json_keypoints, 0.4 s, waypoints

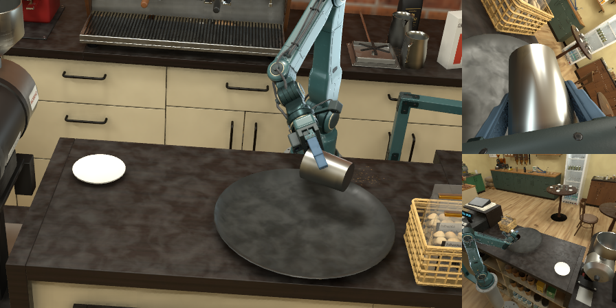R 416 -31 102, 84 35 -41, 51 -26 82, 73. Camera 1856 -259 1019, -85 1 -53, -3 100 6
{"arm": {"points": [314.7, -73.3, 151.7, 391.8, -19.3, 64.0, 439.4, -43.7, 140.3]}}

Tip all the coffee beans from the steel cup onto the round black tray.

{"arm": {"points": [344.9, -39.5, 134.4, 430.6, 29.5, 70.9, 468.7, -10.9, 133.0]}}
